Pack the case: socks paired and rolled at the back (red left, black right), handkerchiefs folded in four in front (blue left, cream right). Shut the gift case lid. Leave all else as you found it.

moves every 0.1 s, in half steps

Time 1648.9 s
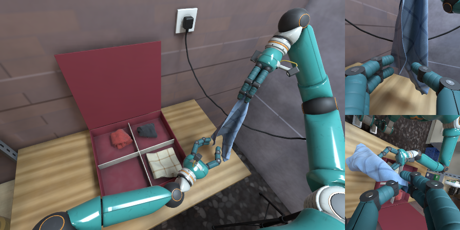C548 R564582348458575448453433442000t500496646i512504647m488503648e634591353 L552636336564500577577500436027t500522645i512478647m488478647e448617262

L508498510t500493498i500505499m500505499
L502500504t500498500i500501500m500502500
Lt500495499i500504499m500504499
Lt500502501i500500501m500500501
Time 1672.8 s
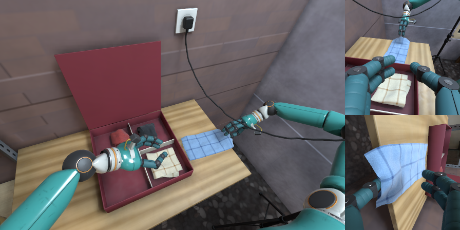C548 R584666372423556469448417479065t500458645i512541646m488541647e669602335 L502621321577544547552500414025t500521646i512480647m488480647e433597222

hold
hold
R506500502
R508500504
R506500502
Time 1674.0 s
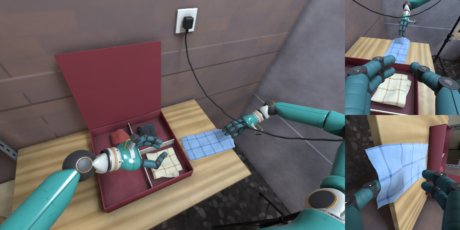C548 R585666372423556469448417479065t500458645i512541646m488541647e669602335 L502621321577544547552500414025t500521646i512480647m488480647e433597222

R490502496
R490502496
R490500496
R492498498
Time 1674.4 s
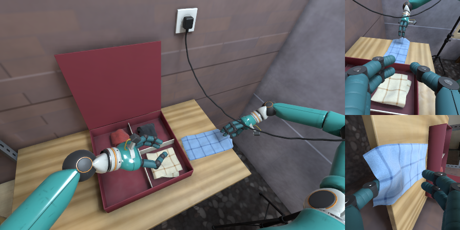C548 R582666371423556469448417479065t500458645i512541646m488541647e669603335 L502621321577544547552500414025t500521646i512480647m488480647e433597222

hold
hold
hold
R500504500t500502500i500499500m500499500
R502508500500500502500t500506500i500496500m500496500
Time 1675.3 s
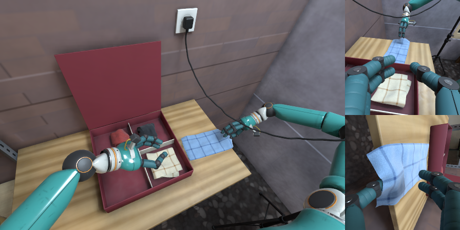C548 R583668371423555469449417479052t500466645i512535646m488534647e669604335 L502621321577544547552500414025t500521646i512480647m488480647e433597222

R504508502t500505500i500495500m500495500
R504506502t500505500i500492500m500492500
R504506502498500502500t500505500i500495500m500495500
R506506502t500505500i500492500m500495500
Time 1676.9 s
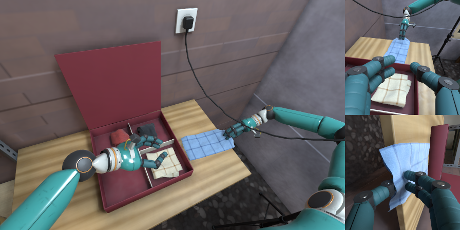C548 R586672372420550467454414481005t500489645i512511647m488511647e669610335 L502621321577544547552500415025t500521646i512480647m488480647e433597222

R502500502500500500500t500505500i500495500m500495500
Rt500505500i500495500m500495500
Rt500505500i500495500m500494500
Rt500505500i500494500m500494500
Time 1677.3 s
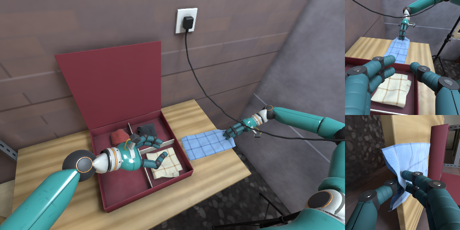C548 R586672373420550467454414481000t500493646i512506648m488507648e670611335 L502621321577544547552500414025t500521646i512480647m488480647e433597222

Rt500506499i500494499m500493499
Rt500508496i500493497m500493497
Rt500514494i500489495m500489495
R500494500502500496500t500518491i500486493m500486493
R500482500504500490500
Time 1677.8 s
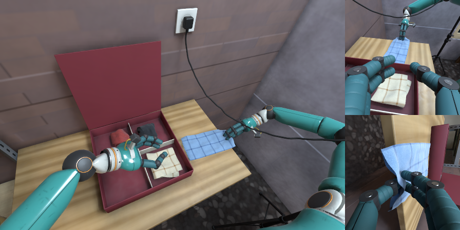C548 R586672373420551468453414481000t500494647i512505648m488506648e670610335 L502621321577544547552500414025t500521646i512480647m488480647e433597222

R498472500504500486500
R498472498506500486500e504474494
R498472498504500488500
R496472496502498492500
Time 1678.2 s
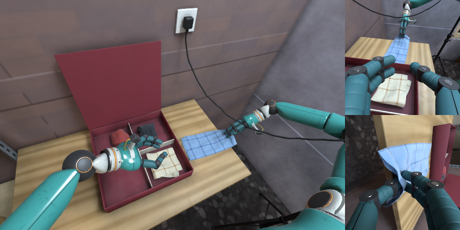C548 R586667373425559470445419477000t500494647i512505648m488506648e670604334 L502621321577544547552500414025t500521646i512480647m488480647e433597222

R494468496
R494468498502498498500
R496468498
R494468498500498498500
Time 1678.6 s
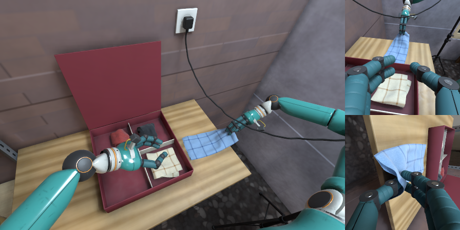C548 R585659372428562470443422476000t500494647i512505648m488506648e670600333 L502621321577544547552500414025t500521646i512480647m488480647e433597222

R496476498500498498500
hold
R500498500
hold
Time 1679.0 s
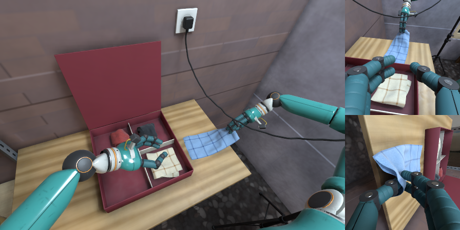C548 R584656372429563469442422475000t500494647i512505648m488506648e670598333 L502621321577544547552500414025t500521646i512480647m488480647e433597222

hold
hold
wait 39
R494482498500500498500 L486500492498496502500t500501500i500499500m500499500
R488466496502500496500 L474500483498490502500t500502500i500498500
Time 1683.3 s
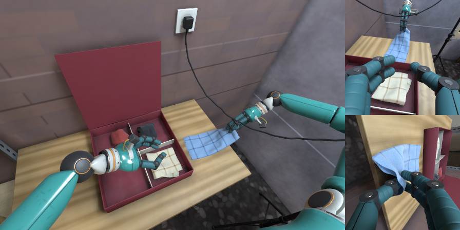C548 R584655372429563469442422475000t500494647i512505648m488506648e670598333 L500621320576544547553500415025t500521646i512480647m488480647e433596221

R484460492502498496500 L468500479498488502500
R484460490 L468500479496490502500t500502500i500498500m500498500
R486462494500498498500 L470498481496490502500
R486464496 L470500479496490504500
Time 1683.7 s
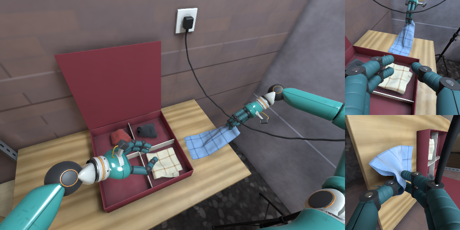C548 R580645370431565469441424473000t500494647i512505648m488506648e670595333 L493621315571547553561499421029t500524646i512477647m488477647e433594213

R484466492502498498500 L468500479496490504500
R480464490502498496500 L468500479496488502500
R478462490 L468500479496488502500
R478464490500498498500 L468500479498490502500
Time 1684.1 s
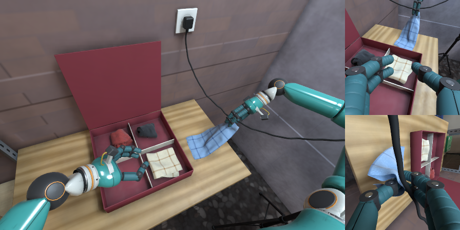C548 R576637368432567469439426472000t500494647i512505648m488506648e669595333 L486621311565550558567498426030t500524646i512477647m488477647e435592205

R478464490502498498500 L468500481498490502500
R476464489502498498500 L468498481496490504500
R474466487 L470498479496490504500
R472468487500498498500 L472498479496490502500
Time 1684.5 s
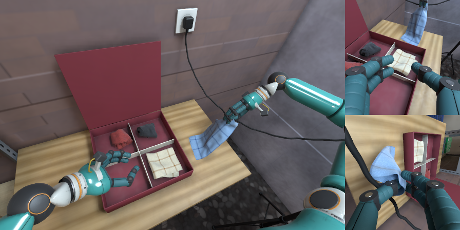C548 R571630365434568469438427470000t500494647i512505648m488506648e667597335 L479621307559553561573498432030t500524646i512477647m488477647e436590197

R472470485 L470498479496488502500
R472470485 L468498479496488502500
R474470485500498498500 L468500479498490504500
R472470487 L468500479498490504500
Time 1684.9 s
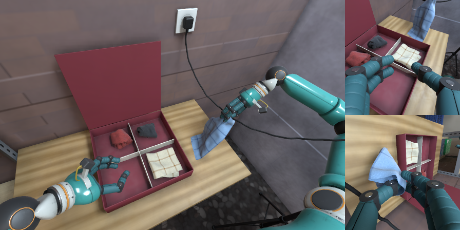C548 R565623362436569468438428469000t500494647i512505648m488506648e663600339 L472621302553555565578498438030t500524646i512477647m488477647e439588190

R472472489 L468498479496490502500
R472472487502498500500 L470498479496488502500
R472474485 L470498479496488502500
R472474485500500498500e476498515 L470498479496490502500
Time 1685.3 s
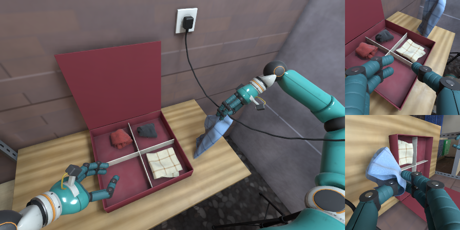C548 R559617359436570468438429468000t500494647i512505648m488506648e658602343 L465621298546558567584497445030t500524646i512477647m488477647e442585184

R474474485500500498500 L468500479496490502500e513498476
R474474487 L466500479496490504500
R474474487500498500500 L466498481498488504500
R474472489 L466498481498488502500
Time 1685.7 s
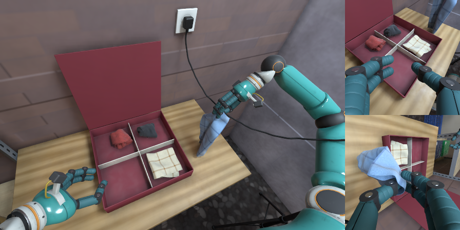C548 R553611356437571468437429468000t500494647i512505648m488506648e652602347 L458620293539560570588498452030t500524646i512477647m488477647e445584179

R474476489500498500500 L468500481496490502500
R474476487500498500500 L468498481496490504500
R474474485500498500500e472490513 L470500481496490504500
R476472485 L470500479496488502500e510498480
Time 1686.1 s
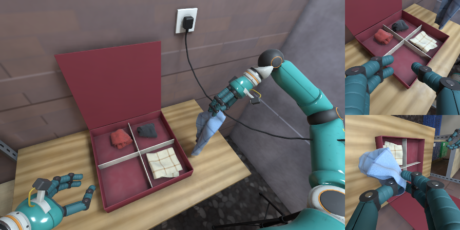C548 R548606354438571467438429467000t500494647i512505648m488506648e646602350 L452620290533563570591499458030t500524646i512477647m488477647e447583175

R476476487 L470502479498488502500
R476478487 L470502479498490502500
R478478488 L470500479496490502500
R478480490 L468498479496488504500
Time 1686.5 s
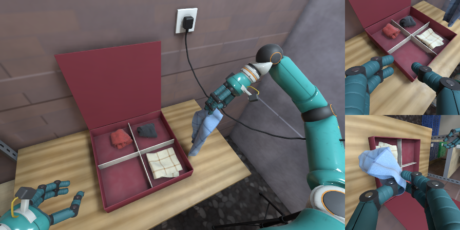C548 R543601351438571467438429467000t500494647i512505648m488506648e640600352 L445621285527565571594499466030t500524646i512477647m488477647e450583171

R478480490 L468498479496488504500
R478480490 L472498481496490502500
R486488494 L484498488
L494500496
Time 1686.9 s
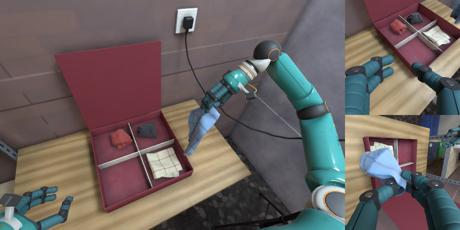C548 R539598349438571467438429467000t500494647i512505648m488506648e635599354 L439620281521567571596500472030t500524646i512477647m488477647e452581169

R500500500
hold
hold
hold
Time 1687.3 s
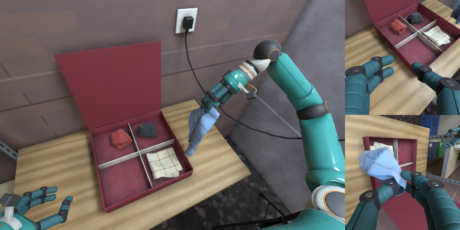C548 R539598349437571467438429467000t500494647i512505648m488506648e635599354 L439620281521567571596500472030t500524646i512477647m488477647e452582169

hold
hold
hold
hold
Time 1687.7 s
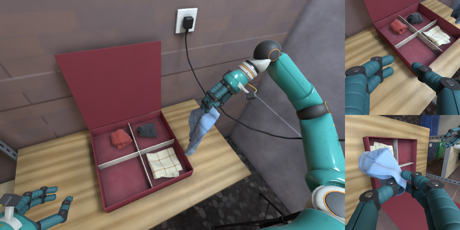C548 R539598349437571467438429467000t500494647i512505648m488506648e635599354 L439620281521567571596500472030t500524646i512477647m488477647e452582169

hold
hold
hold
hold
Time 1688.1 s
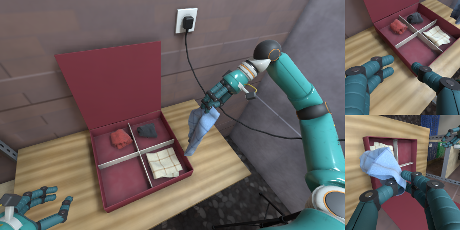C548 R539598349437571467438429467000t500494647i512505648m488506648e635599354 L439620281521567571596500472030t500524646i512477647m488477647e452582169

hold
hold
hold
hold
hold
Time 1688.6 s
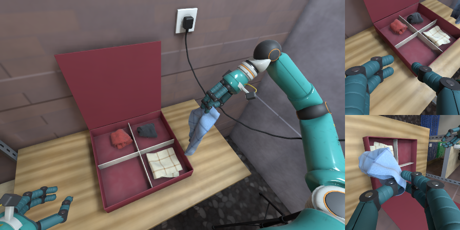C548 R539598349437571467438429467000t500494647i512505648m488506648e635599354 L439620281521567571596500472030t500524646i512477647m488477647e452582169

hold
hold
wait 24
R494498496500506490500
R486498494502512478500
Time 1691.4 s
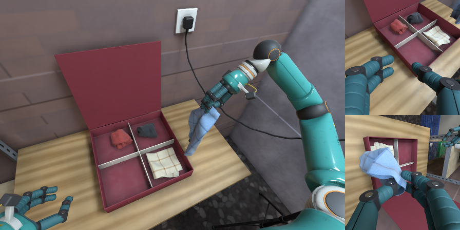C548 R539598349438571467437430467000t500494647i512505648m488506648e634598354 L439620281521567571596500472030t500524646i512477647m488477647e452582169

R484498492503514474500
R484498492503516474500
R486498492503516476500
R484496494503516476500
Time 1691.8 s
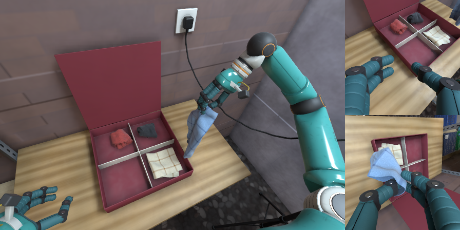C548 R536597347451583476420445475000t500494647i512505648m488506648e625592355 L439620281521567571596500472030t500524646i512477647m488477647e452582169

R484496494500522478500
R486498492500530482500
R488498492498532484500e480470494
R486498492498532484500e476472493
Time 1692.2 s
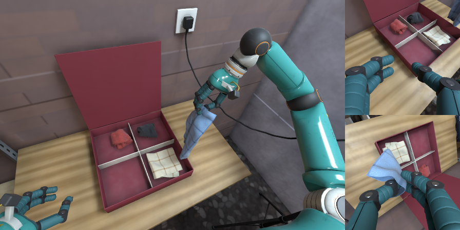C548 R533597346460590484410458492000t500494647i512505648m488505648e618586354 L439620281521567571596500472030t500524646i512477647m488477647e452582169

R484496492498532484500
R484498492498532484500
R486500492498532482500
R488500494498532484500
